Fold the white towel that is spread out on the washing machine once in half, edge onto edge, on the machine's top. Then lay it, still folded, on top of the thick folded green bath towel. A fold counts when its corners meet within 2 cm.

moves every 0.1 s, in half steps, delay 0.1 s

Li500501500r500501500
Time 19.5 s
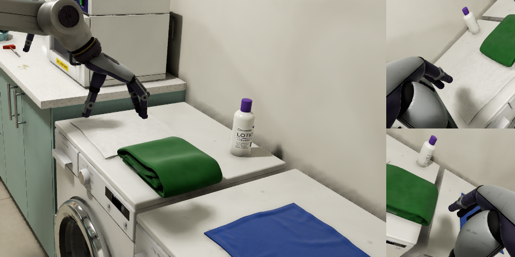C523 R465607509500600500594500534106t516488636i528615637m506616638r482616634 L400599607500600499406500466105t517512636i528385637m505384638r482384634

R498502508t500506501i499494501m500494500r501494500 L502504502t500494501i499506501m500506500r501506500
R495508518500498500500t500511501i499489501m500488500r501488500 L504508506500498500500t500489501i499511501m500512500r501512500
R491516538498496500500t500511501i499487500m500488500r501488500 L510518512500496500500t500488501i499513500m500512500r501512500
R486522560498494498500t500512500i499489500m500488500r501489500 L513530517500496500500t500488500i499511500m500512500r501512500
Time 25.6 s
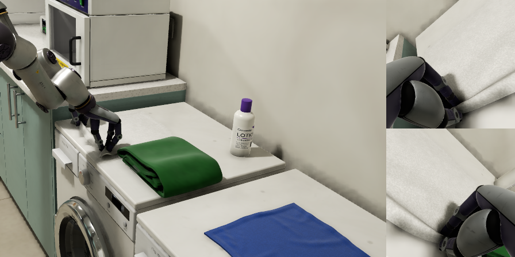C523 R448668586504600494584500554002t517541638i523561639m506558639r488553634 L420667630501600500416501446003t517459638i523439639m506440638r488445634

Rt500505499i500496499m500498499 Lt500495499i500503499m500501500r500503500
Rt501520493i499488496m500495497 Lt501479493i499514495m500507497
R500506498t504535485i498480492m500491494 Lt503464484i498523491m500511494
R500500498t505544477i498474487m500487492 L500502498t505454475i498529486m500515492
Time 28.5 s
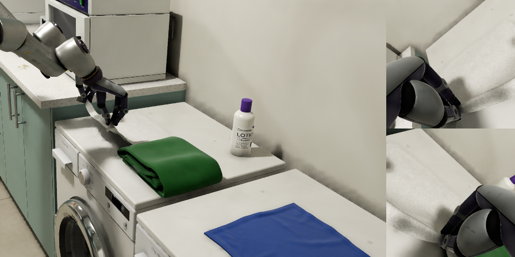C523 R452647590504600493584500554000t517543637i523559638m505558638r488553633 L425646631500600500416500446000t517456638i523441639m506442638r488447634

hold
hold
R508500504 L506500506
R516500511 L516500513
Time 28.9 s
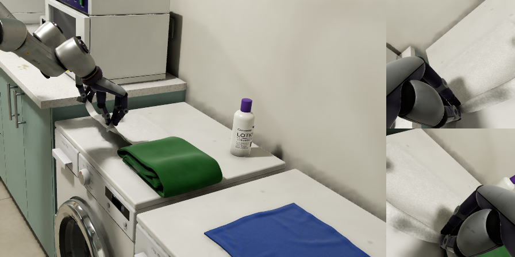C523 R452647590504600493584500554000t517543637i523559638m506558638r488553633 L426646632500600500416500446000t517456638i523441639m506442638r488447634

R527502521 L529502521
R539502529 L539502529
R551502536 L551504538
R557502540 L558504542
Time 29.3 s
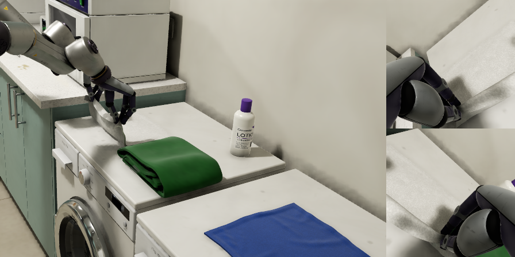C523 R460647596504600493584500554000t517543637i523559638m506558638r488553633 L434646638500600500416500446000t517456638i523441639m506442638r488448634

R557504540502498498500 L558506542500498500500
R557506540502498494500 L557506540
R557512538504500490500 L555512538
R553518536509500486500 L553516538
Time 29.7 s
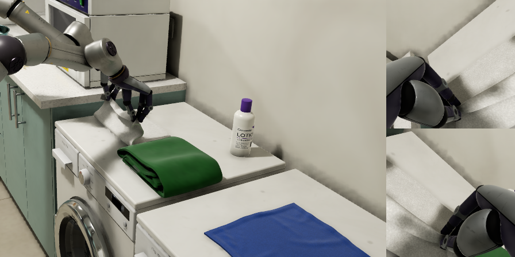C523 R471648604506600494584498555000t517543637i523559638m506558638r488553633 L445648646500600499416499445000t517457638i523441639m506442638r488448634

R551522532513500482500 L553522536
R545526530513500480500 L547526532
R539530525511500482500 L539528527
R531532521509500486500i498474487 L533530523
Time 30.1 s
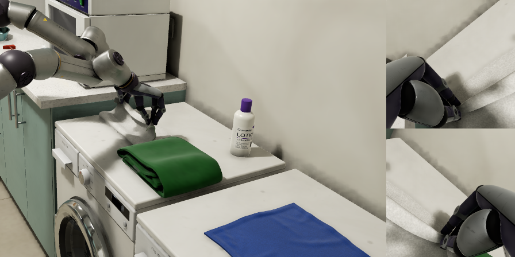C523 R483654611520598503582482554000t517543637i523560639m506558639r488553633 L457654654500600499416500445000t517457638i523441639m505442638r488448634

R527534517508500488500 L527534519
R523532515506500490500 L523532517
R520530511504500494500 L517528515
R518524509504500496500 L514524511
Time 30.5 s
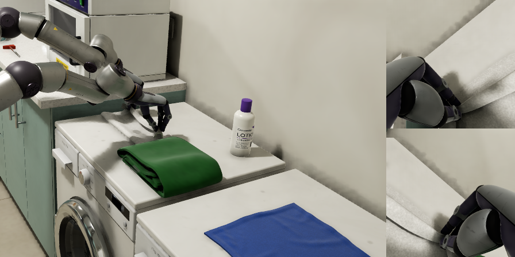C523 R488661614525597506581475553000t517544637i523560639m506558639r488553633 L461660657500600499416500445000t517457638i523441639m505442638r488448634

R512518506504498496500 L510520508
R508512504 L508512506
hold
hold
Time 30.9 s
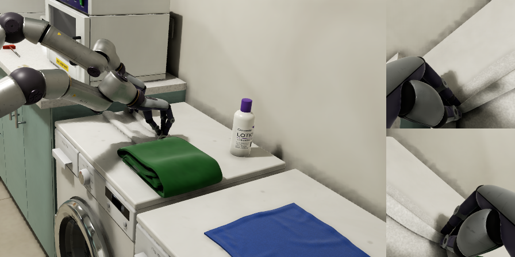C523 R490664616527596509580473553000t517544637i523560639m506559639r488553633 L463663659500600500416500445000t517457638i523441639m506442638r488448634

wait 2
Rt505540478 L500500500t506456477i498527487
Rt503529486i499483492m500492495r500505501 Lt504468485i499518492m500507495r500495500
Rt501506496i500499497m500504498r499512501 Lt501492495i500501497m500495498r499487500
Rt500490500i501511500m500512499r499516501 Lt500510499i501489499m500488500r498483500
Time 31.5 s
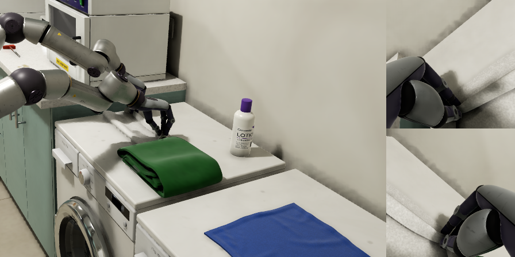C523 R490664616527596509580472553000t517544637i523561638m506560638r488557634 L463663659500600500416500445000t517456638i523440639m506440638r488443634

Rt500487500i501511499m500513499r499510499 Lt500513499i501487499m500487500r499489500
Rt500485501i501511500m500511500r499509499 Lt500515500i501488500m500489501r499491500
Rt500492500i500504499m500504500 Lt500508500i501495500m500496500
Rt500498500i500501500 Lt500502500
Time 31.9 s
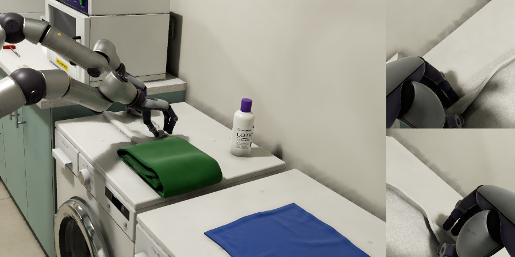C523 R490664616527596509580472553025t517531637i524573638m505573637r487570633 L463663659500600500416500445025t516469637i524427638m505427638r486430634

Rt500501500i500499500m500499500 Lt500499500i500502500m500501500
Lm500501500
Li500501500
Ri500499500
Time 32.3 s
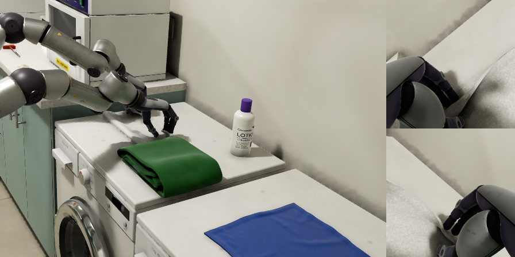C523 R490664616527596509580472553025t517531637i524572638m505572637r486572633 L463663659500600500416500445025t517469637i524428638m505428638r486427634

hold
hold
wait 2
R500496500 L500496500
R502486500 L500486500
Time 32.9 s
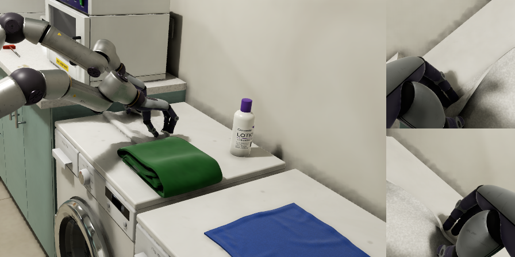C523 R490664616527596509580472553025t517531637i524571638m505572637r486572633 L463663659500600500416500445024t517469637i524428638m506428638r486427634

R502474500 L502474500
R500464500 L502462500
R496458498 L496458498502500500500
R486458489498500502500 L484458493504500498500
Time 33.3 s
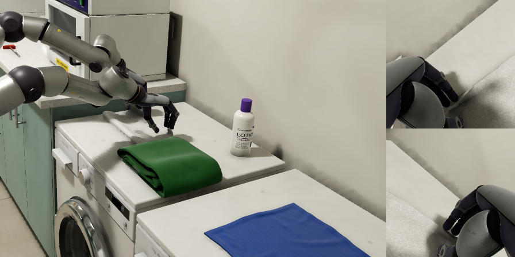C523 R490659616527596509580472553025t517531637i524571638m505572637r486572633 L464658659500600500416500445024t517469637i524428638m506428638r486427634

R475466481 L469468485508500496500
R461480469498502504500 L453480474510498492500
R450494458496502506500 L439492464512500490500
R448506458496500506500 L437506460512500490500
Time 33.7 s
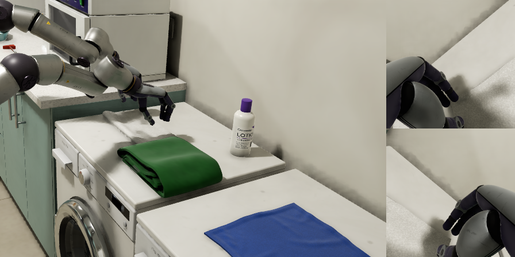C523 R483652610525596507581475553025t517531637i524571638m506572637r486572633 L456651655504600507417508445024t516469637i524428638m505428638r486427634

R449516460498498506500 L439518460512500490500
R457522468498500506500 L451526466508500492500
R463526475498500504500 L461526473506500494500
R475522485 L475520483504500496500
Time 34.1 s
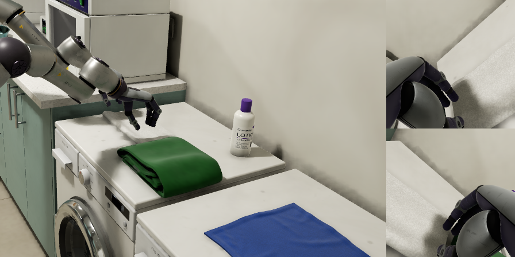C523 R473655603522597505582479553025t517531637i524571638m505572637r486572633 L444655647511598516418517446024t516469637i524428638m505428638r486427634

R486514489498500502500 L484514489
R494508496 L494508498500500498500
R498504498500500502500
hold
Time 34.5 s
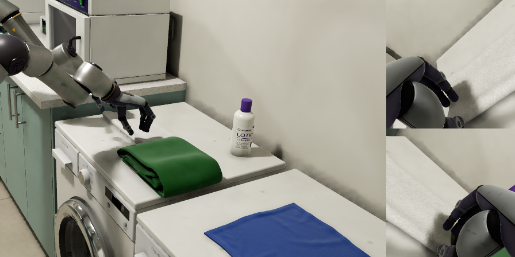C523 R470658601521598504582480554025t517531637i524571638m505572637r486572633 L441657645513598518418520446024t516469637i524428638m506428638r486427634

hold
R500504500 L500506500
R500512500 L502514500
R498522500 L502522502
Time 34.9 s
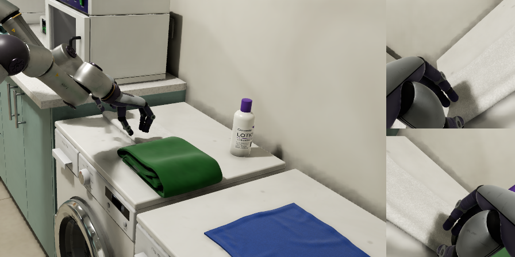C523 R470659601521598504582480554025t517531637i524571638m505572637r486572633 L441658645513598517418520446024t516469637i524428638m505428638r486427634

R498528498 L502528502
R498530498 L502530502
R500530500 L502530502
R500526500 L500526500
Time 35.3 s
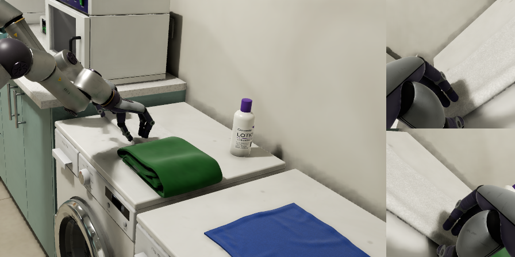C523 R470665600521598504582480554025t517531637i524571638m506572637r486572633 L442664646513598517418520446024t516469637i524428638m506428638r486427634

R500518500 L500518500
R500510500 L500510500
R500506500 L500508500
hold
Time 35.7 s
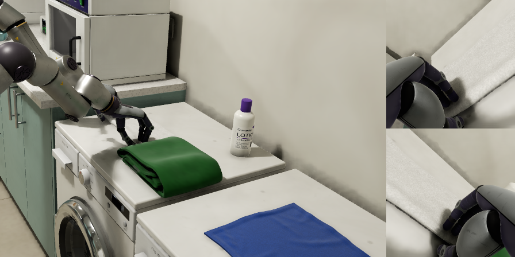C523 R470667600521598504582480554024t516531637i524571638m505572637r486572633 L441666646513598517418520446024t516469636i524428638m506428638r486427634

Lt500500501
Lt500500501
hold
R502506502t500501500i500499500m500498500r500498500 Lt500498500i500503500m500503500r500504500
R504506502t500503500i500496500m500496500r500496500 L504508502t500495500i500505500m500505500r501506500
R506506502 L506506504m500505500
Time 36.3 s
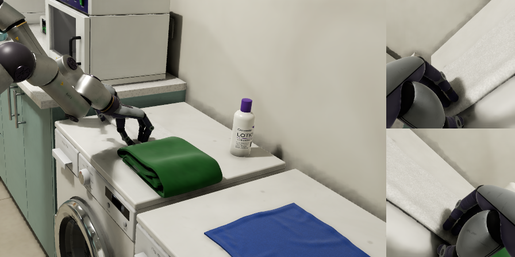C523 R470668600521598504582480554023t516531636i524571638m505571637r486571633 L441666646513598517418520446022t516468637i524430638m505429638r486429634

R506506504t500504500i500496500m500496500r500496500 L506504504t500495500i500505500m500505500r501506500
R506504504i500496500m500496500r500496500 L504504504t501496500i500505500m500505500r501506500
R506502504t500503500i500496500m500496500r500496500 L506502504t500495500i500505500m500505500r501506500
R506502504t500503500i500496500m500496500r500496500 L506502504i499505500m500506500r501506499
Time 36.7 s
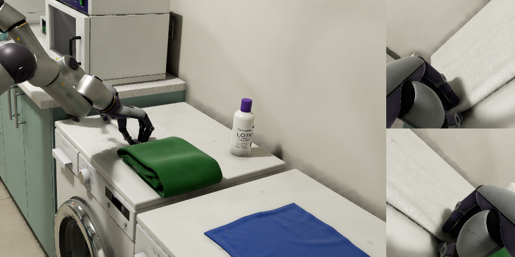C523 R471668601521598504582480554014t516535636i524566638m506566637r487566633 L443667646513598517418520446010t516462637i524436638m505436638r487437634

R506502504t500503500i500496500m500496500r500496500 L506500504t500495500i499506500m500506500r501506499
Rt500503500i500496500m500496500r500496500 L504500504t500495500i499505500m500506500r501506500
R504500502t500503500i500496500m500496500r500496500 L504500502t500494500i499506500m500506500
R504500502t500504500i500496500m500496500r500496500 Lt500493499i499507499m500507499r500504500
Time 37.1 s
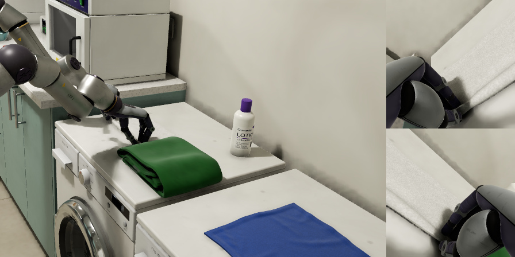C523 R472668602521598504582480554008t516538636i523562638m506562637r487562633 L444666647513598517418520446002t516460638i523441638m505441639r488443634

Rt500505500i500495500m500496500r500496500 L502502502t500495499i500504499m500503499
Rt500506500i500495500m500495500r500496500 Lt502478492i499513495m500508495
Rt501507500i499494499m500495500r500496500 Lt504463484i498521491m500513493
Rt501502499i499493498m500494499r500496500 L500502500t506453475i498527486m500516491
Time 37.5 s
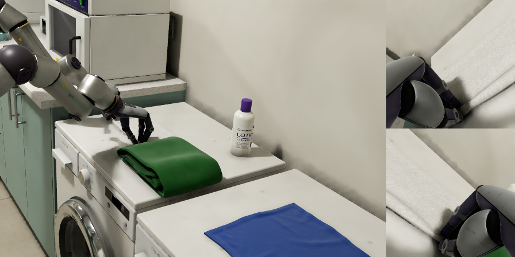C523 R472668602521598504582480554004t516539638i523559639m505558638r488556633 L444666647513598517418520446000t517459638i523443639m505443639r488447634

Rt501506499i500496499m500498499 L500500500t506454476
R500496500t503521493i499488496m500494497 L500494500
R500488500t505536485i498481492m500490495 L500488500
R500474502t506544477i498474487m500487493 L502474498
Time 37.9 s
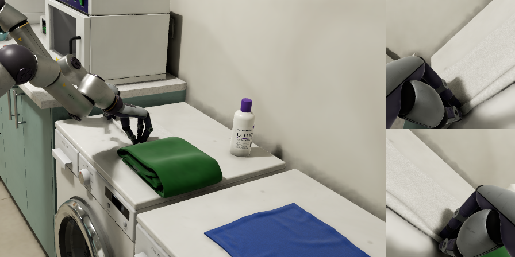C523 R472667602521598504582480554000t516541638i523557639m506556638r488553633 L444666647513598517418520446000t517457638i523442639m505443639r488447634

R498464502m500488493 L502462496
R498458504i498473487 L502458496
R498458504 L502460498
R498468502t507535480m500488493 L502468498
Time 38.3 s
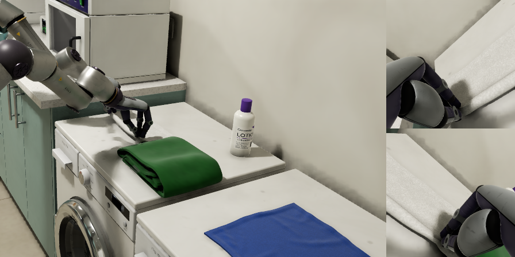C523 R472659603521598504582480554000t515549635i523554638m506555638r488553633 L444658647513598517418520446000t517457638i523442639m506443639r488447634

R498480502 L502480498
L502490500
Rt504519493i499489495m500495497r500503500
Rt504519492
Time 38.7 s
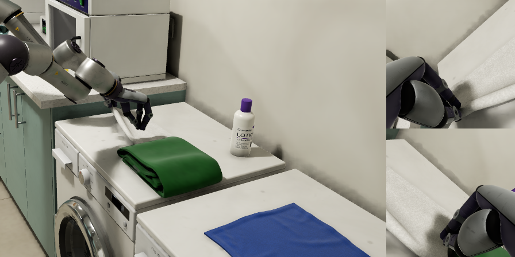C523 R472655603521598504582480554000t514549635i523554638m506555638r488553633 L445654646513598517418520446000t517457638i523442639m506443639r488447634

Rt505522490i499486493m500493496
Ri499485493m500493496
Rt504520490i499486493m500493496
Rt503515493i499489495m500495497
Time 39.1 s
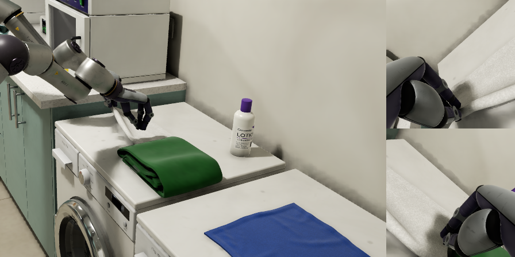C523 R472655603521598504582480554000t515550635i523556638m506556638r488556633 L445654646513598517418520446000t517457638i523442639m506443639r488447634

Rt502508496i499493497m500497498
Rt502506497i500495498m500499499r500502500
Rt501495499i500504500m500507500r499508501
Rt500484501i501513501m500515502r499512500
Rt500480501i502517502m500512501r499509499
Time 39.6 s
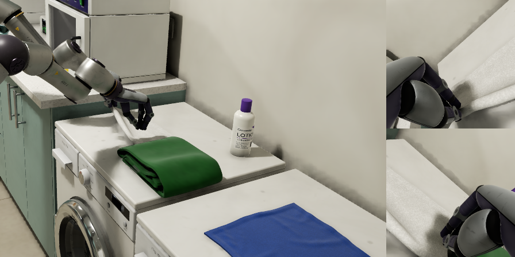C523 R472655603521598504582480554000t515547634i523559638m505559638r487561634 L445654646513598517418520446000t517457638i523442639m505443639r488447634

Rt500485501i501513500m500511500r499509500
Rm500505499
Rt501499500i500501499
Rt501500501r500502500
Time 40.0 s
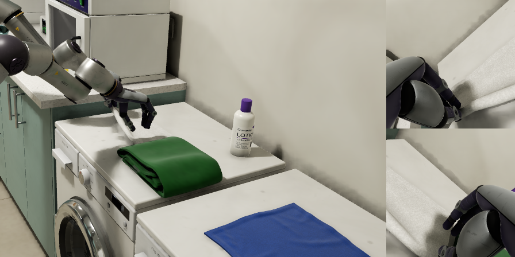C523 R472655603521598504582480554026t515530636i524573639m505572638r486571634 L445654646513598517418520446000t517457638i523442639m506443639r488447634

R498502498i500499500
R496504498t500501501m500499500
R496510496
R492516494t500501500
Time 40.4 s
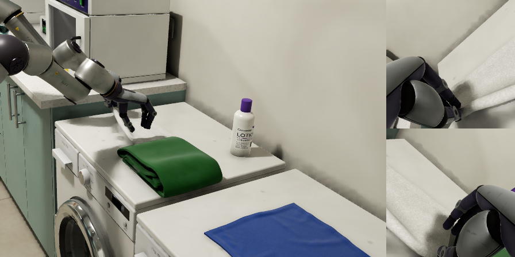C523 R471656603521598504582480554026t516530637i524573638m505573638r486572634 L445654646513598517418520446000t517457638i523442639m506443639r488447634

R492522494t501501500i500499500
R492526496
R494532496
R498534498
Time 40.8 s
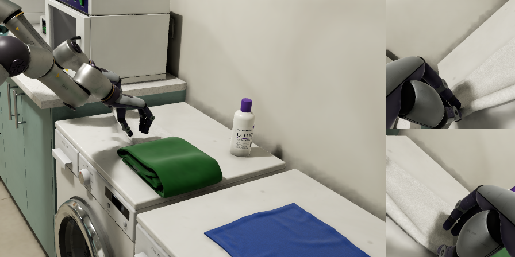C523 R469661602521598504582480554025t517531637i524572638m505572638r486572634 L445654646513598517418520446000t517457638i523442639m506443639r488447634

R500532500
R498526500
R498518500
R500510500
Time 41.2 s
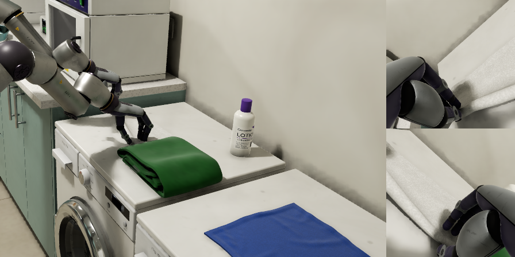C523 R469667601521598504582480554024t517531637i524572638m505572638r486572634 L445654646513598517418520446000t517457638i523442639m505443639r488447634

R502508500
hold
hold
R504506502t500504501i499494500m500494500r500495500
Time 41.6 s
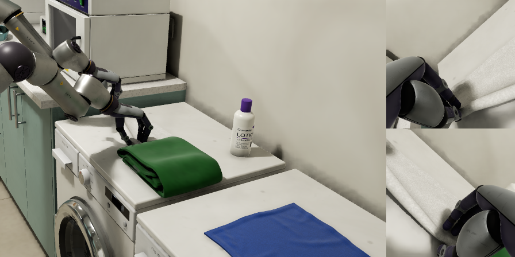C523 R469668601521598504582480554024t517531636i524572638m506572638r486572634 L445654646513598517418520446000t517457638i523442639m506443639r488447634

R506506502
R506506504t500504500i499494500m500494500r500495500
R506504504t500506500i499493500m500494500r500495500
R506504504t500506500i499493500m500494500r500495500
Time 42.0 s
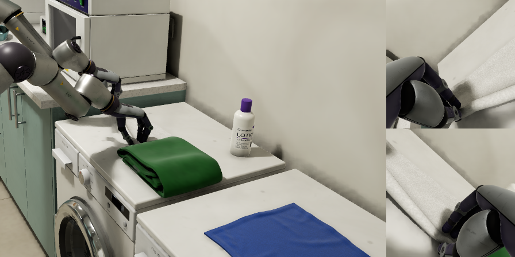C523 R470668602521598504582480554014t516535637i524566638m505566638r487567634 L445654646513598517418520446000t517457638i523442639m505443639r488447634

R506502502t500505500i499493500m500494500r500495500
R506502502t500506499i499493499m500494499r500495500
R506502502t500507499i499492498m500494499r500495500
R504500502m500494499r500495500
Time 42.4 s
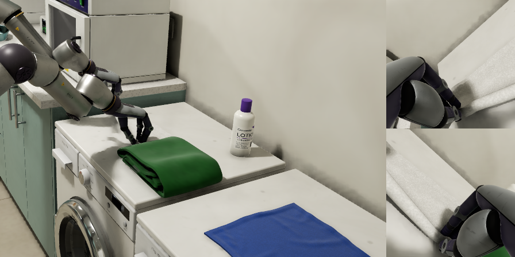C523 R471668603521598504582480554003t516539637i523558639m505559638r487561634 L445654646513598517418520446000t517457638i523442639m505443639r488447634

R504500502t500502499i500497499m500495500r500495500
Rt501504499m500499500r501494500
Rt502520493i499489496m500495497
Rt504535485i498481491m500491494
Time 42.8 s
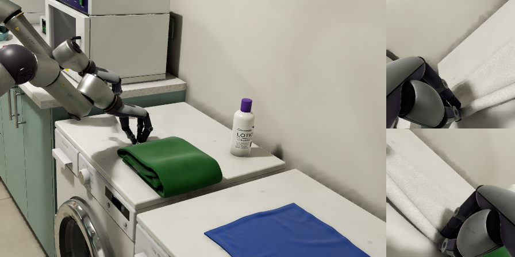C523 R472668603521598504582480554001t516539638i523557638m506556639r488554634 L445654646513598517418520446000t517457638i523442639m505443639r488447634

Rt506544477i498474487m500487492
hold
R500496500m500488493
R500486500
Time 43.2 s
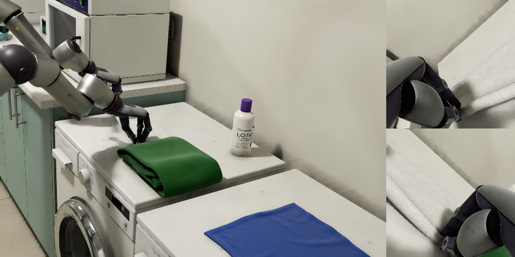C523 R472668603521598504582480554000t516542637i523557638m505556638r488553634 L445654646513598517418520446000t517457638i523442639m506443639r488447634

R500474500
R500462500
R500458500
R500460500
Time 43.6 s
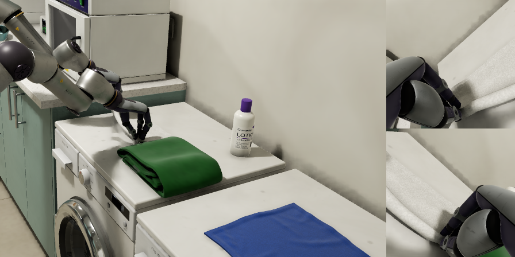C523 R472661603521598504582480554000t516542637i523557638m505556638r488553634 L445654646513598517418520446000t517457638i523442639m505443639r488447634

R500470500
R498480500
R500490500
R500496500
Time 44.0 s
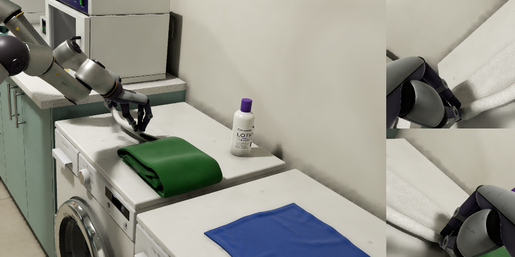C523 R471656603521598504582480554000t516542637i523557638m506556638r488553634 L445654646513598517418520446000t517457638i523442639m506443639r488447634

hold
hold
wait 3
R500488500 L500488500
R502472502502500500500 L500472500
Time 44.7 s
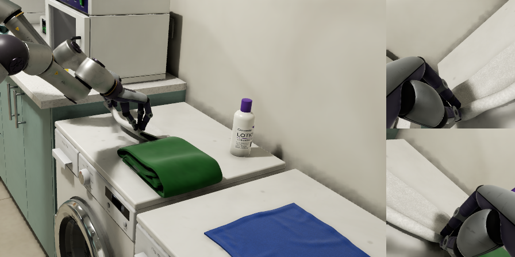C523 R472655603521598504582480554000t516542637i523557638m506556638r488553634 L445654646513598517418520446000t517457638i523442639m506443639r488447634

R502446502 L502448500498500500500
R502428502504498500500 L504430500496500500500
R502412504506498498500 L502412500496502498500
R504404504506500498500 L504406500496502498500
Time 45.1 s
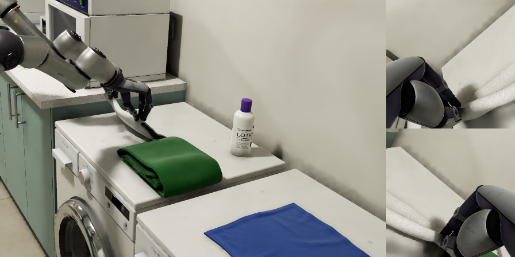C523 R472645603521598506582479554000t516542637i523557638m506556638r488553634 L445644646513598516418520446000t517457638i523442639m505444639r488447634

R502400504504500500500 L504402500498500498500
R502402504504498500500 L504404500498500498500
R504404502506498498500 L506406498496500498500
R510410496506500498500 L510412492496500498500
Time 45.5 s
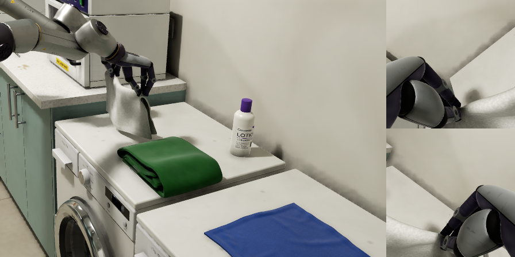C523 R473621605522597512581476553000t516542637i523557638m506556638r488553634 L446620646516598513418520446000t517457638i523442639m506444639r488447634

R523430483504500496500 L523432479500500496500
R535450467504500492500 L535452463502500492500
R554476446504500490500 L554476446506500490500
R563494434504500490500 L565492432508500488500
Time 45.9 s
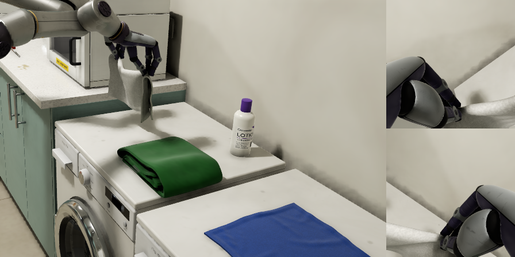C523 R478608601524596515580471552000t516542637i523557638m506556638r488553634 L451608642519597512419522446000t517457638i523442639m505444639r488447634

R573504425504502490500 L573504423508500488500
R571504425504502488500 L571506425508500488500
R573506423504500488500 L573508423508500488500
R569506425504500488500 L571506425507500486500
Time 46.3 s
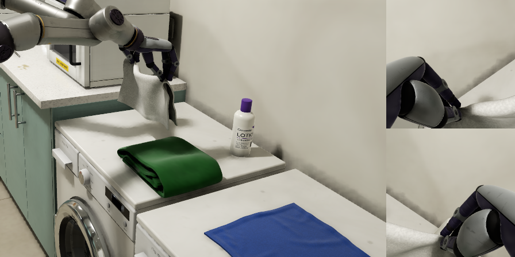C523 R493607586532593518578464551000t516542637i523557638m505556638r488553634 L466607626526595518421532448000t517457638i523442639m505443639r488447634

R571504423504502488500 L571506423507500486500
R571506425504502488500 L571506425509500486500
R573506423502502488500 L573506423509500486500
R569506427502500488500 L569506427508500488500
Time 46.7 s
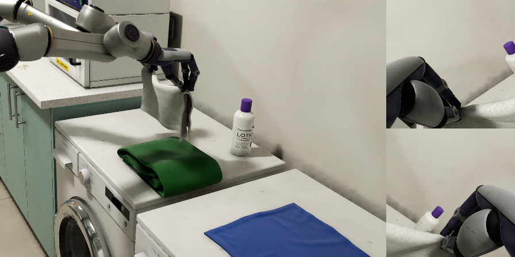C523 R510609567541589520574454549000t516543637i523557638m505556638r488553634 L484608608536590524425543450000t517457638i523442639m506443639r488447634

R567504432504500490500 L565506430508500488500
R558504440504502492500 L556506438506500490500
R544502458502502492500 L544504454504500492500
R529502471 L527502471504500494500
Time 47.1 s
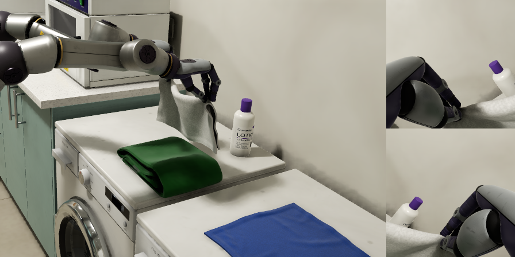C523 R522609555546586523572449547000t516543637i523557638m505556638r488553634 L496609595542586528428550452000t517457638i523442639m505443639r488447634

R512498488500500498500 L512500488
L506500496500502498500
hold
L500500502
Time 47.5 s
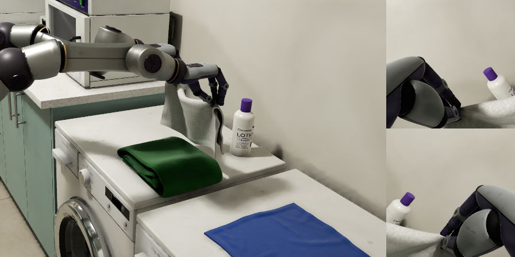C523 R526610551548584523571447547000t516543637i523557638m505556638r488553634 L500610591544585529429553453000t517457638i523442639m505443639r488447633

hold
hold
hold
hold
